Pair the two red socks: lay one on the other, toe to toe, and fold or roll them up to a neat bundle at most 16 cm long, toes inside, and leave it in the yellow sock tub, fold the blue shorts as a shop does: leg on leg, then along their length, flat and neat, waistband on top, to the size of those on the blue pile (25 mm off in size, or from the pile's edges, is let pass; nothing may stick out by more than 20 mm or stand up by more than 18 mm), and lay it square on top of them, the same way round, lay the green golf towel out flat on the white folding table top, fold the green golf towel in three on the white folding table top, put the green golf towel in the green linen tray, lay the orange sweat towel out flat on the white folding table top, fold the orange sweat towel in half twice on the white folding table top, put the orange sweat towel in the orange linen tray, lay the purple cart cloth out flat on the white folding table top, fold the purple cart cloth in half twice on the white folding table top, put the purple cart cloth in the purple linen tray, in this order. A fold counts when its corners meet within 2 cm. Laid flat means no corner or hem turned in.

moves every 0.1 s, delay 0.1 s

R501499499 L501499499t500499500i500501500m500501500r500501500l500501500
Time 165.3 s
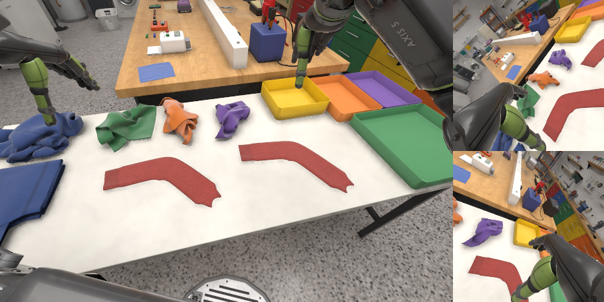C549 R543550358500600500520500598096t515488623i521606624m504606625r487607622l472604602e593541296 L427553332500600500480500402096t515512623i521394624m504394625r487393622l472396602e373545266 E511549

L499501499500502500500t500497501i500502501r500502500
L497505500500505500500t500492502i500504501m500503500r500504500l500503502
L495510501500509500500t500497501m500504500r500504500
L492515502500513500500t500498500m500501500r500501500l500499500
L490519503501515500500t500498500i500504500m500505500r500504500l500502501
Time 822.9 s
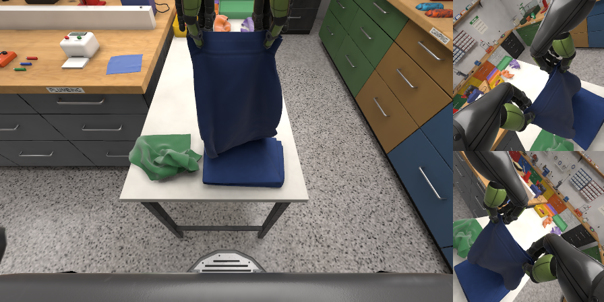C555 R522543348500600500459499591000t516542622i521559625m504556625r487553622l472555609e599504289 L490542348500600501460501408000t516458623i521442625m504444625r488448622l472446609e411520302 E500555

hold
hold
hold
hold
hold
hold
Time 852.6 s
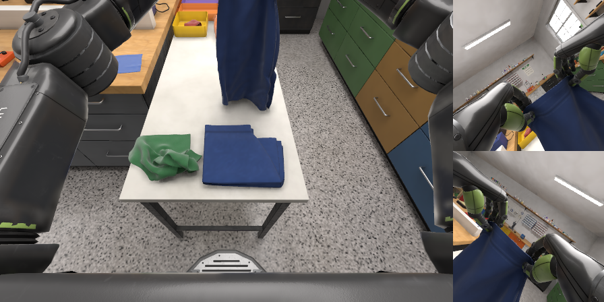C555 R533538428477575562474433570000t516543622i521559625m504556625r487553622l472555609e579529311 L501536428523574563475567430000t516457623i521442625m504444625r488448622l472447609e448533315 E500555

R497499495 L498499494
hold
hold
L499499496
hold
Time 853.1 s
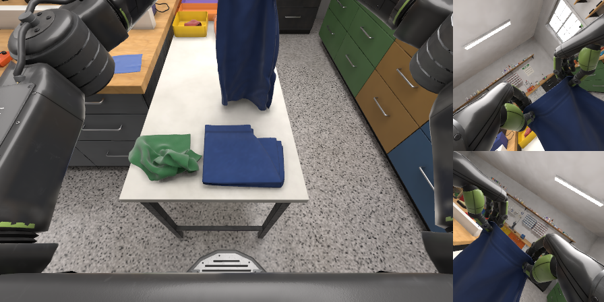C555 R533538428477575562473433570000t516543622i521559625m504556625r487553622l472555609e579529311 L501536427523574563475567430000t516457623i521442625m504444625r488448622l472447609e447533315 E500555

hold
hold
hold
hold
hold
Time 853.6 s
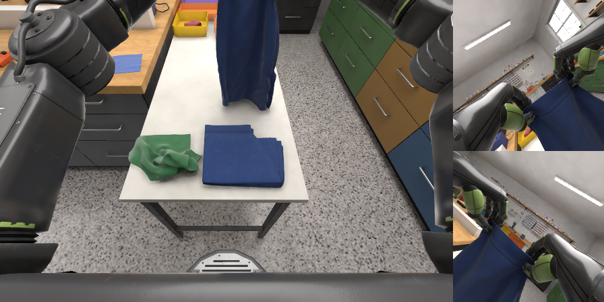C555 R533538428477575562474433570000t516543622i521559625m504556625r487553622l472555609e579529311 L501536427523574563475567430000t516457623i521442625m504444625r488448622l472447609e447533315 E500555

hold
hold
hold
hold
hold
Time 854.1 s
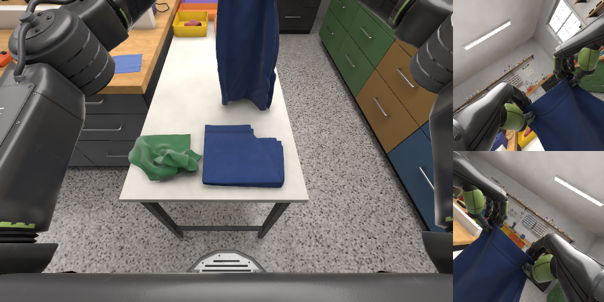C555 R533538428477575562474433570000t516543622i521559625m504556625r487553622l472555609e579529311 L501536427523574563475567430000t516457623i521442625m504444625r488448622l472447609e447533315 E500555

hold
R498500496 L497500496
R496503495 L496501496
R494505495500501500500 L494503496501499500500
R493505495 L492503495
R491504494 L490502494
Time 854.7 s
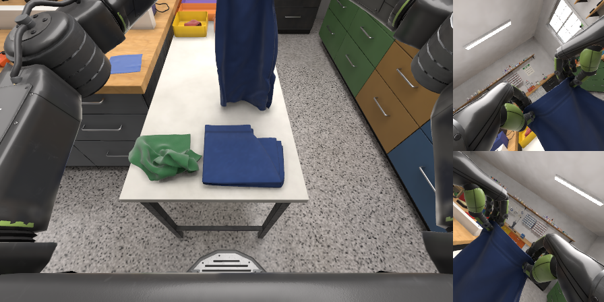C555 R531540427477575562474434570000t516543622i521559625m504556625r487553622l472555609e579529310 L500537427522574563475567430000t516457623i521442625m504444625r488448622l472447609e445534315 E500555

R490503493 L490501493
R489502491 L489500492499500500500
R489501491 L488499491
R489500491499500500500 L489499491499500500500
R489501490 L489500491499500501500
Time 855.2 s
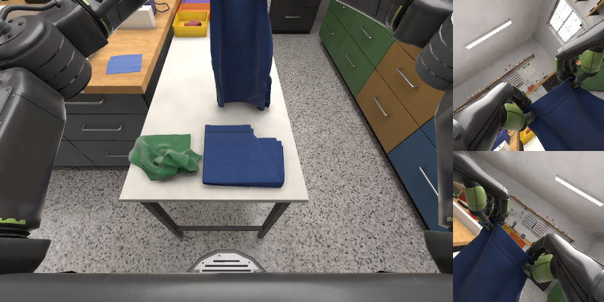C555 R526542425477575562474434570000t516543622i521559625m504556625r487553622l472555609e580527310 L494538425522575563475567430000t516457623i521442625m504444625r488448622l472447609e437535314 E500555

R489501489499501500500 L490499491499501501500
R490501489499501499500 L491499491
R491500488498502499500e498495500 L491499492499502500500
R492499488498503500500e498495499 L492499492498503500500
R493499489499503500500 L493498492498504500500
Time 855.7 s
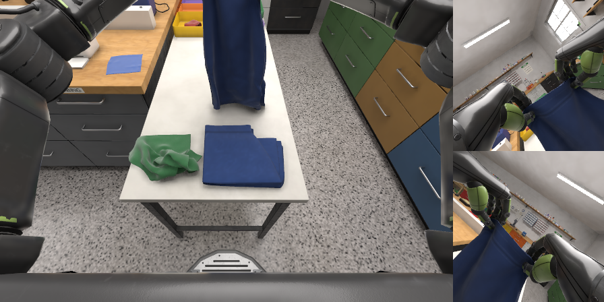C555 R521543420479577561475436573000t516543622i521559625m504556625r487553622l472555609e580526310 L489539421523576561473565429000t516457623i521442625m504444625r488448622l472447609e430536313 E500555

R495500490499503499500 L495499493499503501500
R496498492499503499500 L496498495500502500500
R498499494 L498499495499502500500
R499499496
hold
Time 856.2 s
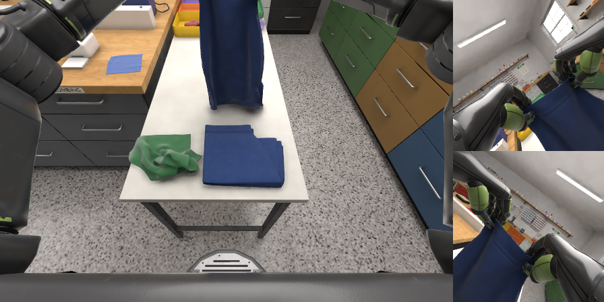C555 R519543417483578560478437575000t516543622i521559625m504556625r487553622l472555609e581524309 L487539419525578558469563429000t516457623i521442625m504444625r488448622l472447609e427535312 E500555

hold
hold
L500498498
R501499499 L501498499
hold
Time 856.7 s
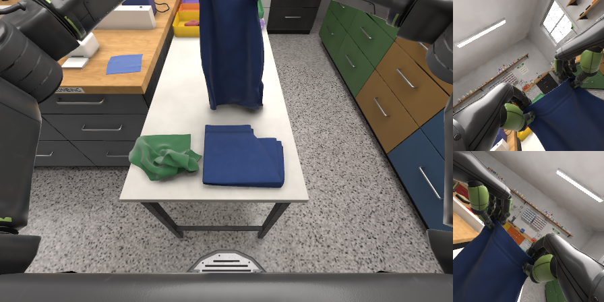C555 R519543417483578560478437575000t516543622i521559625m504556625r487553622l472555609e580524309 L487539420525578558469563429000t516457623i521442625m504444625r488448622l472447609e427535312 E500555

hold
L500498497
hold
hold
hold
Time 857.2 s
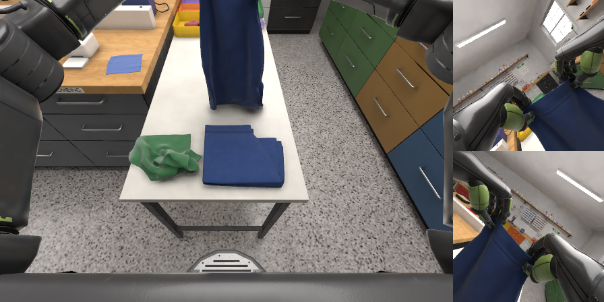C555 R519543418483578560478437575000t516543622i521559625m504556625r487553622l472555609e580524309 L488539420525578558469563429000t516457623i521442625m504444625r488448622l472447609e427535312 E500555

hold
hold
hold
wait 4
R498498497 L498498497
R495499496501501501500 L495498497
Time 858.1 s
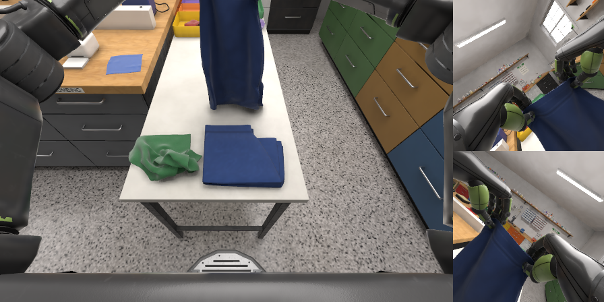C555 R519543418483578560478437575000t516543622i521559625m504556625r487553622l472555609e580524309 L488539420525578558469563429000t516457623i521442625m504444625r488448622l472447609e427535312 E500555

R492499496501502501500 L492498497500502500500
R490499495500502500500 L490498497
R487499495500502500500 L488498497501503499500
R487499494500503500500 L487499497501504499500
R487499494500504500500 L487499498500504500500
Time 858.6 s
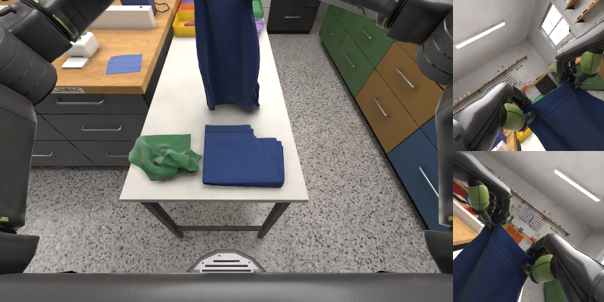C555 R514543416484577561481437575000t516543622i521559625m504556625r487553622l472555609e578525310 L483538419528577557466563430000t516457623i521442625m504444625r488448622l472447609e424536312 E500555

R487498493500505500500 L488499498500504500500
R487498493500506500500 L488499499500506500500
R487498493501507500500 L488500501500507500500
R490498493501506500500e485497502 L492501501500507500500
R495499494500506500500 L495502500500506500500
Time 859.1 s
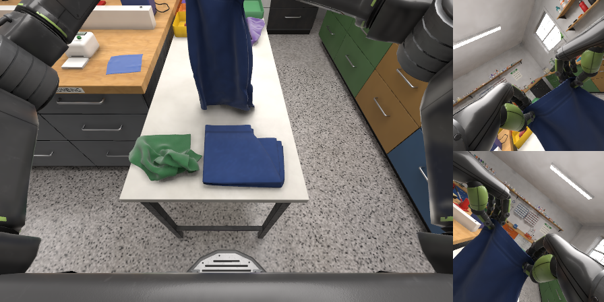C555 R507543414491577563490436576000t516543622i521559625m504556625r487553622l472555609e572524311 L476539421534578554459563434000t516457623i521442625m504444625r488448622l472447609e423539312 E500555

R499499495500505500500 L499504499500504500500
R501499496500503500500 L502507498500503500500
R503499498 L503506498
R503499498500501500500 L502504498
hold
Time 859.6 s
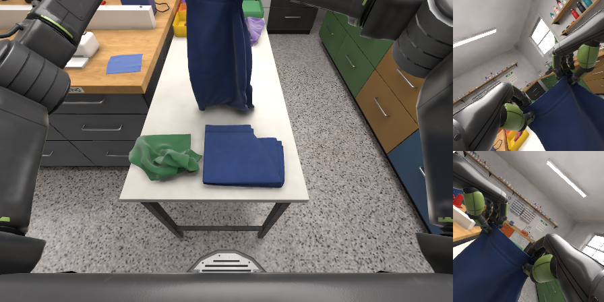C555 R507543413495577563494437577000t516543622i521559625m504556625r487553622l472555609e569523311 L476542421537578551455563437000t516457623i521442625m504444625r488448622l472447609e426542313 E500555

hold
hold
L501499497
hold
R502498499
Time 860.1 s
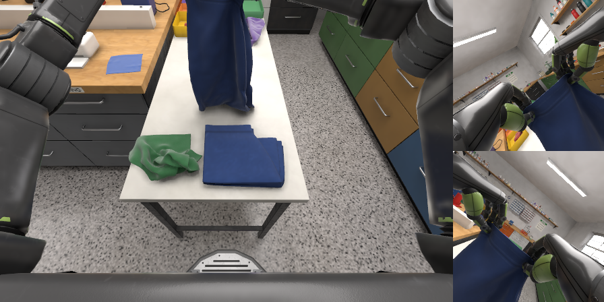C555 R507543412495577563495437577000t516543622i521559625m504556625r487553622l472555609e569523311 L476542421537578551455563437000t516457623i521442625m504444625r488448622l472447609e426542313 E500555

hold
hold
hold
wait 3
R503498497500499500500 L502499496
R506498497 L505500495e500496500
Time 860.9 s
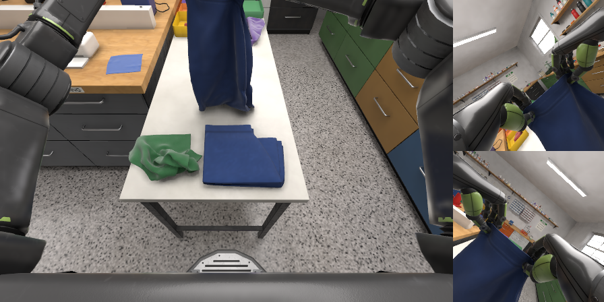C555 R507543413495577563495437577000t516543622i521559625m504556625r487553622l472555609e569523311 L476543421537578551455563437000t516457623i521442625m504444625r488448622l472447609e426542313 E500555

R509498497500498500500 L507501494500498501500e498497499
R510499496499497500500 L509500493500497501500
R512500496499496500500 L510501492500497501500
R512499496499496500500 L510500491500497501500
R511500495499497500500 L510501490499496501500
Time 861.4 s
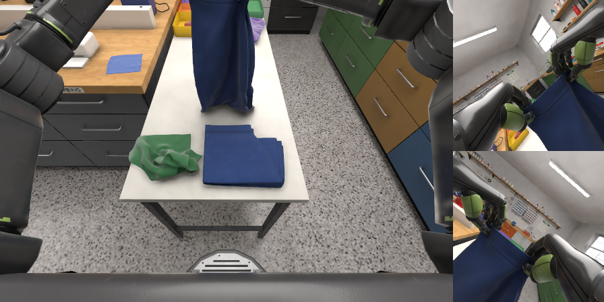C555 R511543412492578562491438578000t516543622i521559625m504556625r487553622l472555609e575523310 L480544419534578552457562435000t516457623i521442625m504444625r488448622l472447609e423541312 E500555

R510499495499497500500 L509501490499496501500
R509499494499496500500 L508500490499497501500
R509499494499496500500 L508500489498497500500
R510499494498496500500 L508501488498496501500
R509499493498496500500 L508500488498496501500e499492499
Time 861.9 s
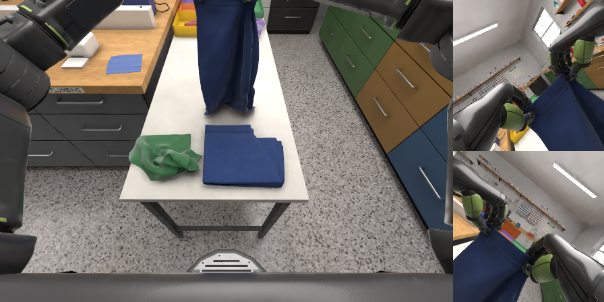C555 R516544410489580560485439578000t516543622i521559625m504556625r487553622l472555609e582523308 L484545415530580553460560431000t516457623i521442625m504444625r488448622l472447609e420538311 E500555

R508499493498497500500 L506499489499497501500e500492499
R506499494498497500500e504498497 L505499491499497501500
R504500495499498499500e502498498 L503500492
R502497496500499499500 L502498494499499500500
R501499497
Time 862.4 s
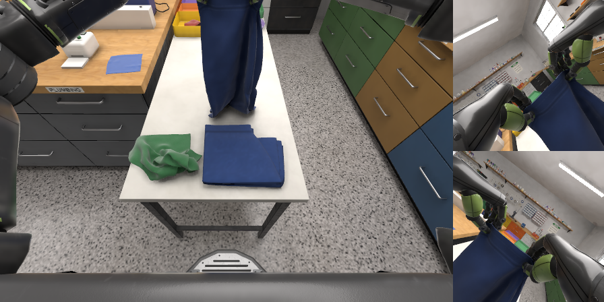C555 R519544407486582556480442579000t516543622i521559625m504556625r487553622l472555609e586522306 L487545411525581552464558427000t516457623i521442625m504444625r488448622l472447609e418535310 E500555

L500499498
hold
hold
hold
hold
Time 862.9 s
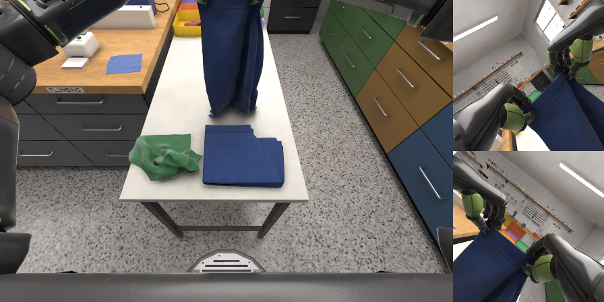C555 R520545407486582556480443579000t516543622i521559625m504556625r487553622l472555609e586522306 L488546410525582552464557426000t516457623i521442625m504444625r488448622l472447609e419534309 E500555

hold
hold
hold
hold
hold
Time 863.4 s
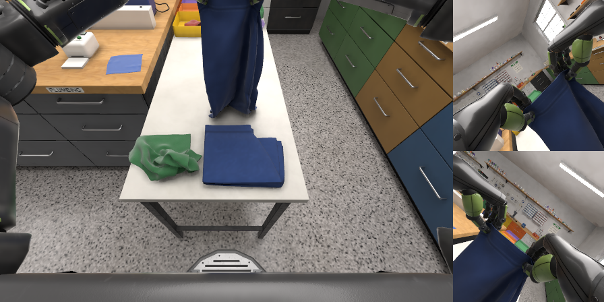C555 R520545407486582556480442579000t516543622i521559625m504556625r487553622l472555609e586522306 L488545410525582552464557427000t516457623i521442625m504444625r488448622l472447609e419534309 E500555

hold
R500499496499499500500 L500499495500499500500
R501499493 L500499492499499500500
R501499490498498500500 L501499488498499501500
R501500488497498500500 L501499485498499501500
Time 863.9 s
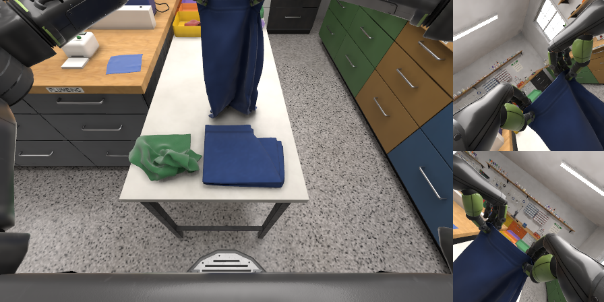C555 R520545406486583555479444580000t516543622i521559625m504556625r487553622l472555609e587521306 L488546409524583551465556425000t516457623i521442625m504444625r488448622l472447609e418534309 E500555

R501500487497498500500 L501499483498498501500
R500500486497497499500 L501499483497498501500
R500500486497497499500 L501500483497499502500
R500500485497497499500 L501500483497499502500
R500500485497498499500 L501501483497499501500
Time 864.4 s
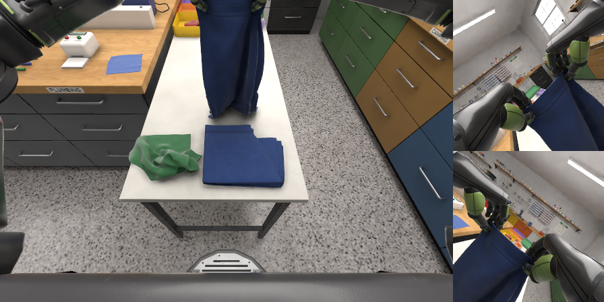C555 R520546398484586548473449582000t516543622i521559625m504556625r487553622l472555609e592520303 L488546400520586547466551421000t516457623i521442625m504444625r488448622l472447609e414533307 E500555

R500500485497498499500 L501500483497499501500
R501500485497498499500e505496496 L501500483497499501500
R501500485497498499500e504495496 L501500483497499501500
R500501485497498499500e504497496 L501501483497499501500
R500502486497498499500e504499497 L500502483497499501500
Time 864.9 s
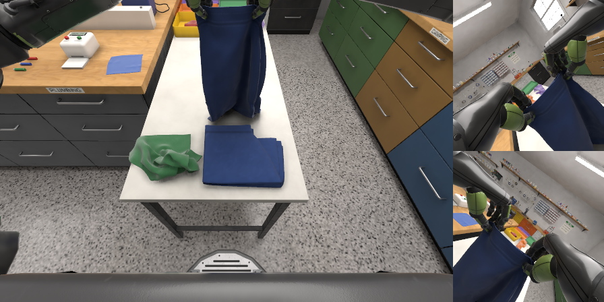C555 R520547392484589543470454583000t516543622i521559625m504556625r487553622l472555609e594518301 L488548392518588543466547418000t516458623i521442625m504444625r488448622l472447609e411532306 E500555

R500501486498498499500e504499497 L500501484497499501500
R500500485498498499500e504498497 L500500484497499502500
R500501486497498499500 L501501485
R500500488 L501500488498500501500
R500500491498499500500 L500500491
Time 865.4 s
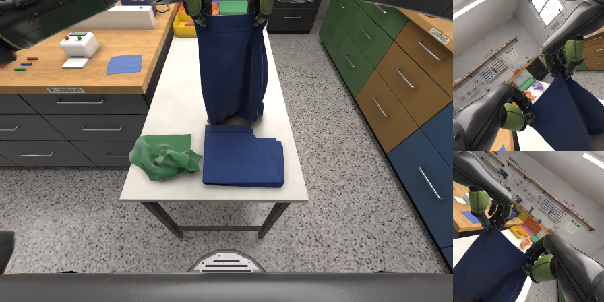C555 R520549385484591539466458584000t516543622i521559625m504556625r487553622l472555609e597517299 L488549384515591540467543416000t516458623i521442625m504444625r488448622l472447609e409530304 E500555

R500499494 L500499493499500500500
hold
hold
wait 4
R499499498 L500499499
hold
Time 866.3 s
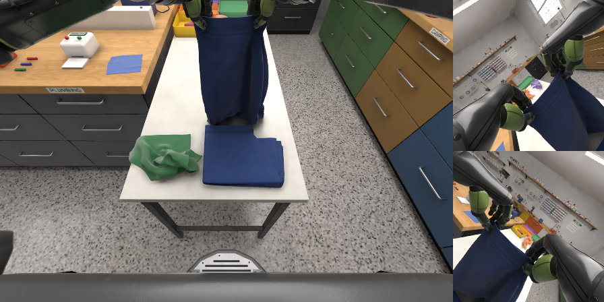C555 R520549383484591537466459585000t516543622i521559625m504556625r487553622l472555609e598517298 L488549382515591538467541415000t516458623i521442625m504444625r488448622l472447609e408530304 E500555

hold
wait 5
R500499495500500499500 L500499496499500501500
R500499492499501499500 L499500493
R500500488498502499500 L499501490498501501500
R500500485497502498500 L499502488497502501500
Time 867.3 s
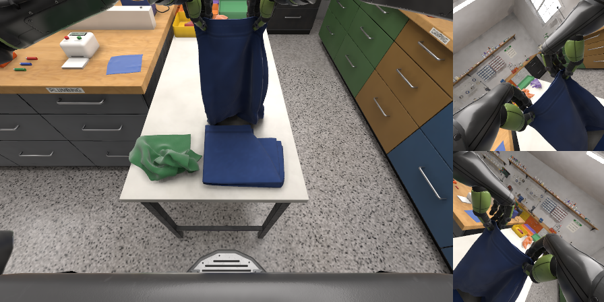C555 R520550382485592537466460585000t516543622i521559625m504556625r487553622l472555609e598517298 L488550381514592537466540415000t516458623i521442625m504444625r488448622l472447609e408530303 E500555

R499500484497502498500 L499501487497502501500
R499501484497502498500 L499501486497502501500
R500502483497501499500 L500502485497502502500e498496497
R501501483496501499500e501494496 L500502485496502502500e498495497
R501501482496501498500 L500502484496501502500
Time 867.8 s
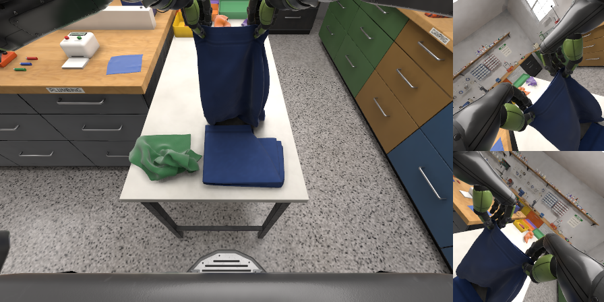C555 R520551374489594532468466588000t516543622i521559625m504556625r487553622l472555609e600515296 L488551375513594532462534414000t516458623i521442625m504445625r488448622l472447609e406529302 E500555

R499501482497500498500 L499501485496501501500
R499502483496500499500 L499503485496502501500
R500501484496500499500 L500502485497502502500
R500501483496500499500 L501501484497501502500
R501501483496500499500 L501500483496501502500
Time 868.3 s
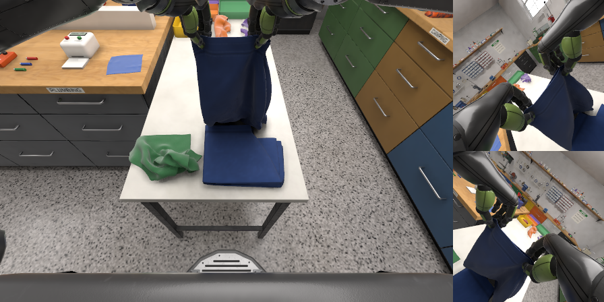C555 R520553365491596526467473591000t516543622i521559625m504556625r487553622l472555609e601513294 L488553367511596525459527413000t516458623i521442625m504445625r488448622l472447609e404528300 E500555

R501500485497500499500 L501500484497501501500
R500500487498500499500 L500500487497501501500
R499500490498500499500 L499500491
R499499493 L500500494499500501500
L500500496
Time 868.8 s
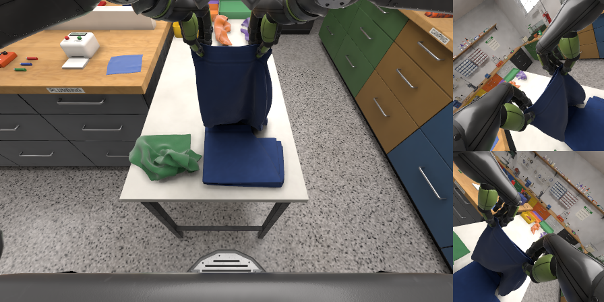C555 R520554358493598520467478592000t516542622i521559625m504556625r487553622l472555609e602512293 L488554360510598519457521412000t516458623i521442625m504445625r488448622l472447609e403527300 E500555

hold
hold
hold
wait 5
R500499496499500500500 L500499496
R500499493e499496498 L500499493499500500500
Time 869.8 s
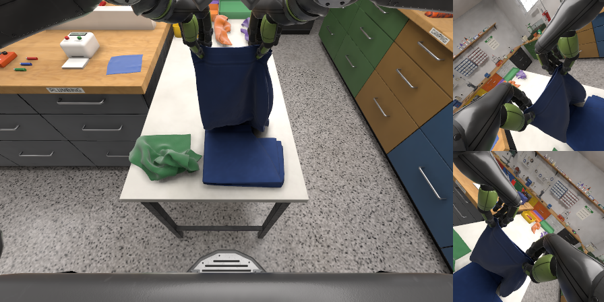C555 R520554357493598520467479592000t516542622i521559625m504556625r487553622l472555609e602512292 L488554359509598519457521412000t516458623i521442625m504445625r488448622l472447609e403527300 E500555

R500499490498500499500 L501499490498500501500
R501500487498499499500 L501499487498500501500
R501500486498499499500 L501499485498499501500
R501499486497500499500 L502500485497499501500e501494498
R500499485497500499500 L502500485497500501500
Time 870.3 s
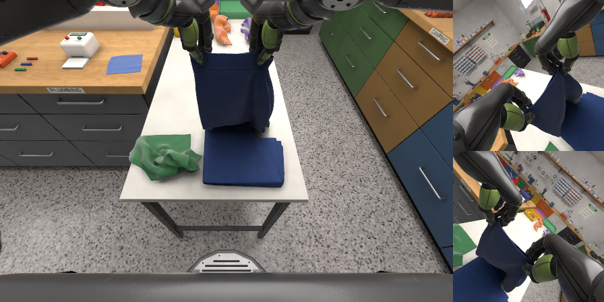C555 R520554351495599515466484593000t516542622i521559625m504556625r487553622l472555609e603510291 L489555352507599515457516411000t516458623i521442625m504445625r488448622l472447609e403525299 E500555

R500500485497499499500 L501500485497500502500
R500500485497499499500 L501500484497500502500
R501500485497499499500 L502499484497501501500
R500499485497499499500 L501499485498501501500
R500499484497499499500 L500499485498501501500
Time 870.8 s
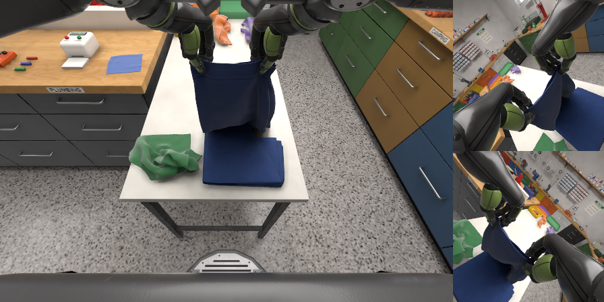C555 R521555344496599510465489593000t516542622i521559625m504556625r487553622l472555609e604509289 L489555345505599510456511411000t516458623i521442625m504445625r488448622l472447609e403523298 E500555

R500500486498500499500 L500500486497501501500
R500500488498500499500e500496498 L500500488
R500499491e500496498 L501500492499500501500
R500499494499499500500 L500499494499500501500
hold
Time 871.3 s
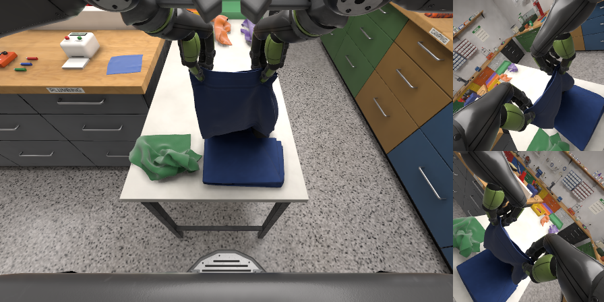C555 R521556338498600507464493593000t516542622i521559625m504556625r487553622l472555609e604508288 L490556340503600507455507411000t516458623i521442625m504445625r488448622l472447609e403522298 E500555

hold
hold
hold
R500498498
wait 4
R500499497500501500500 L500499497500501500500
R499499494 L499499495
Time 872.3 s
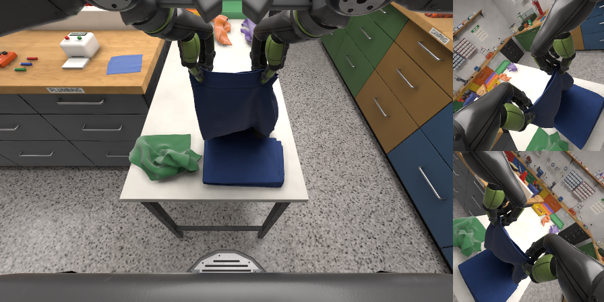C555 R521556338498600506464493593000t516542622i521559625m504556625r487553622l472555609e605508288 L489556339503600506455507411000t516458623i521442625m504445625r488448622l472447609e403522298 E500555

R499498491499501499500 L499500492499501500500
R499498490499502499500 L499500491499501501500
R499499489499502500500 L499499490499502501500
R499499488498502500500 L499499489498502500500
R500498487498502499500 L499500489498501500500
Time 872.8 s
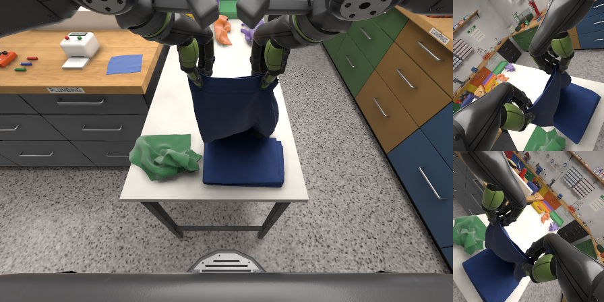C555 R520556333498600504466495594000t516542622i521559625m504556625r487553622l472555609e604507287 L489556335502600504452505412000t516458623i521442625m504445625r488448622l472447609e402522297 E500555

R499498487498501499500 L499500489499501501500
R499498487498501499500 L499499489499501501500
R499499488 L499500489498501501500
R499500489499501500500 L499500490
R499500491498501500500 L499500491499501501500
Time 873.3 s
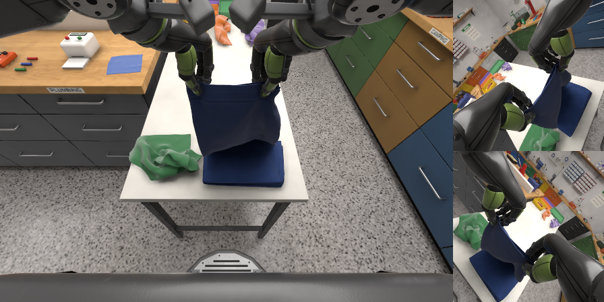C555 R520556327500600502469498595000t516542622i521559625m504556625r487553622l472555609e604505286 L488557330501600501451501413000t516458623i521442625m504445625r488448622l472447609e401522296 E500555

R500499493 L500499493
R500499495 L500499495
hold
R500498498 L500499498
hold
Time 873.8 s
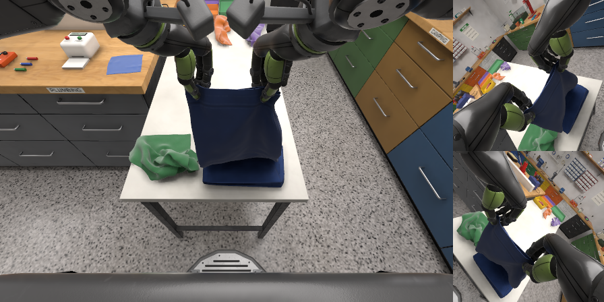C555 R520556325500600500469500595000t516542622i521559625m504556625r487553622l472555609e603505286 L488557327500600500450501413000t516458623i521442625m504445625r488448622l472447609e400522296 E500555

hold
hold
hold
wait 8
R500502500500499500500e499499500 L500502499499499500500
R500505500499498499500 L500505499499499501500
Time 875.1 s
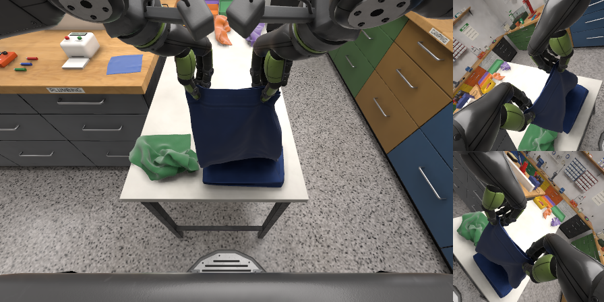C555 R520556325500600500469500595000t516542622i521559625m504556625r487553622l472555609e603505286 L488557327500600500450500413000t516458623i521442625m504445625r488448622l472447609e401522296 E500555

R500508501499498499500 L500509500499499501500
R501511501499498500500 L500512500499499501500
R501513501499498500500 L501513499498499501500e501503502
R500514501498497499500 L501514499e501503502
R500514500498497499500 L500514499499500501500m500503499
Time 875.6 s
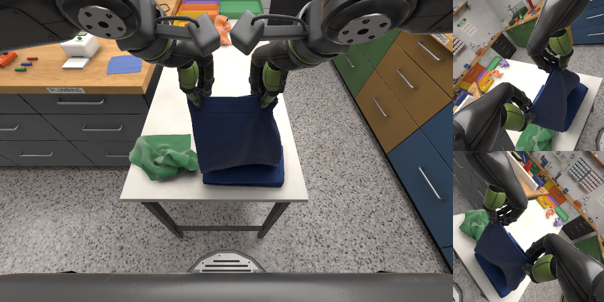C555 R520562326501600498466502594000t516542622i521559625m504556625r487553622l472555609e604507287 L489563328499600497452497412000t516458623i521442625m504445625r488448622l472447609e401523297 E500555

R500515500499497500500 L499514499499500501500
R500515499499497500500 L499514498
R500515499499498499500 L500514498499500500500i499508498
R500515499499498499500 L500513497498500501500
R500514498499497500500 L499513497r500501500
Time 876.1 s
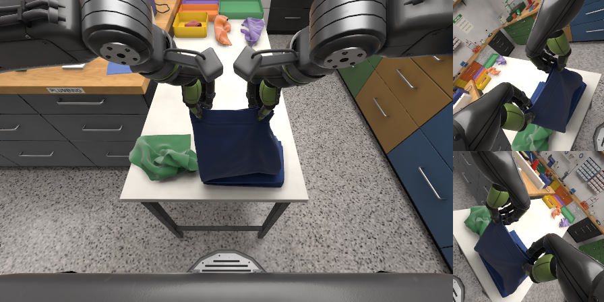C555 R520571326503600495461506592000t516542622i521559625m504556625r487553622l472555609e604511291 L488571328498600495452495412000t516458623i521442625m504445625r488448622l472447609e401527298 E500555

R500512498 L499512497t500490496i500508497
R501511498500499500500 L500510497
R500508498500499499500 L500507497
R500505499499499499500e499500501 L500504498499500500500
hold
